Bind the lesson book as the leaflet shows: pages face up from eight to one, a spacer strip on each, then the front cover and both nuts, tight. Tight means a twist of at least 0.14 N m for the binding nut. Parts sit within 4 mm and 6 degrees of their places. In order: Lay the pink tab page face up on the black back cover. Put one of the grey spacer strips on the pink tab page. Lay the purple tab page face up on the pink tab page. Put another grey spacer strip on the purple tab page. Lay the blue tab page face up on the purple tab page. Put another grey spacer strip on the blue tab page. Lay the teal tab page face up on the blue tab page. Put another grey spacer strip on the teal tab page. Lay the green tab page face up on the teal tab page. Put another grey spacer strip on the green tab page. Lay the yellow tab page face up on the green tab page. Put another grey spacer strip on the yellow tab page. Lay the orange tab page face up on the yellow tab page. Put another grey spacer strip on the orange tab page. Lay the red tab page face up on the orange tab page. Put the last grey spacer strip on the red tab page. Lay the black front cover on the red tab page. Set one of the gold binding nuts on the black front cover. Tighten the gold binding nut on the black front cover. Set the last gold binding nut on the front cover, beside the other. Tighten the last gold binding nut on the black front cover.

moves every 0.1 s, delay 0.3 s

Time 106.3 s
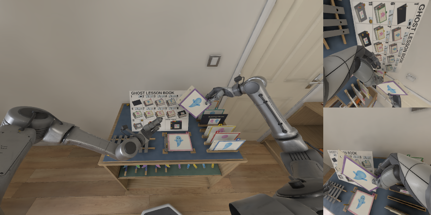C542 R567603376431569478490521597000t517542634i524557635m507557635r489556631e629605287 L497615353577471557512419443036t514476634i526423635m507423635r489457571e390570305 E488541

R485503492497500507500t499523490 L503494505510509512500
R484503492497500508500t499523490 L502494504510509513500
R485503493498500508500t499523490 L503493504510509513500
R486503492498500508500t499523491 L503493504510509513500
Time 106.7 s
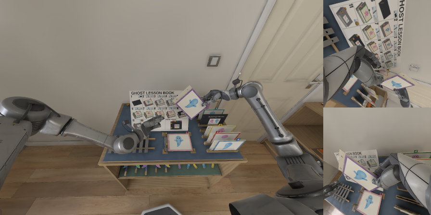C542 R561604373423559476488524596000t517542634i523558635m507557635r489556630e626609285 L499613355589480541518433428036t514476634i526423635m507423635r489457571e391561307 E488541

R487503492498500507500t499523491 L504494504509509512500
R487502493498500506500t499523491 L504495504508508511500e509481505
R488502494498500505500t498523490e492511499 L504495503507507509500
R490502495499500505500t498523490r500499500 L505496502506506508500
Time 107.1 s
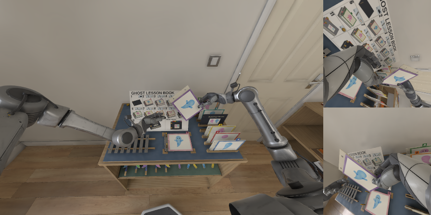C542 R555605371417550474485526595000t517542634i523558635m507557635r489556630e623614283 L501612356596492528519447417036t514476634i526423635m507423635r489457571e393553309 E488541

R492503495499500504500t498523490 L509498502505504506500
R493499496499500503500t498523490 L514495503504503504500
R495501496499500503500t498523491r500498499 L514499501
R496500497t498523491 L511499500e513498506
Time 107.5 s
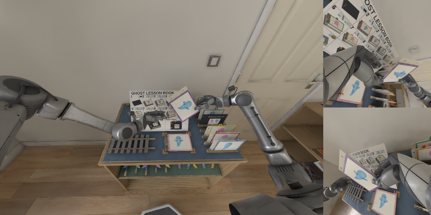C542 R550606368414543472483527595000t517542634i523558635m507557635r489556631e620619282 L503611357598503517517458411036t514476634i526423635m507423635r489457571e396546310 E488541

Rt498523491 L506499499
R498499498t498523490
Rt497523490
Rt497523490
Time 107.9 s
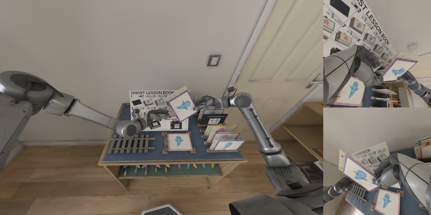C542 R548606367412539472482527594000t517542634i523558635m507557635r489555631e619620280 L508610358599506515516462409036t514476634i526423635m507423635r489457571e401545313 E488541

Rt497523490 Lt500499500i500501500m500501500
Rt497523490 L502500500
Rt497523490 L506502501501500500500t500498500i500501500
Rt497523490 L511503502501500499500t500496499i500501500m500501500
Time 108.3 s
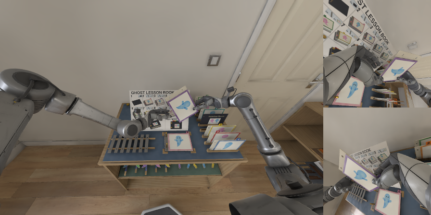C542 R548606367412539472482527595000t517542634i523558635m507557635r489555631e619620281 L509610358599506515516462409036t514476634i526423635m507423635r489457571e402544313 E488541

Rt497523491 L514504503502500498500t501492498i500503499m500503499r500499498
Rt497523491 L516503503t500499500i500502500m500502500r500500501
Rt496523490r500499500 L517502502501500499500t500499500r500500501
Rt496523490 L516500501t499503501i500499501
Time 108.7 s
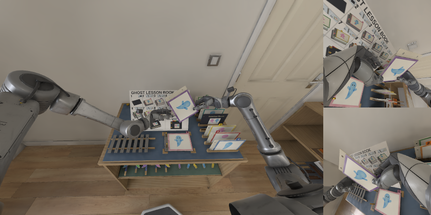C542 R548606367412539472482527594000t517542634i523558635m507557635r489555631e619620281 L512611359599506515516463409033t515473634i526424635m507424635r489457571e404546314 E488541

Rt496523490 L513500501m500499500
Rt496523490r500498499 L511499500t500497500i500502500m500502500r500500499
Rt496523490 L509499500t500499500m500501500r500500501
Rt496523490 L507499500i500501500r500500501
